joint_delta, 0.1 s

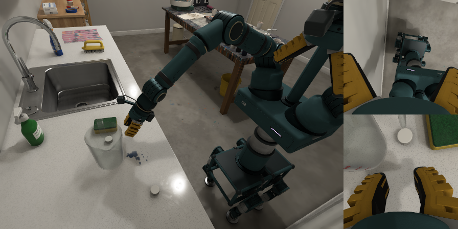R joints -15 62 -19 70 -26 21 37, 777 -129 77, 53 -6 -84, -17 -98 -4, 37. L joints -11 10 3 83 -20 91 14, 488 212 450, 0 0 -100, 0 -100 0, 87. Torso joints 180. Camera 854 378 609, -34 -66 -67, -91 41 6

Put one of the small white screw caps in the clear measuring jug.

R450541393530498372591499 L500500500500500500500501
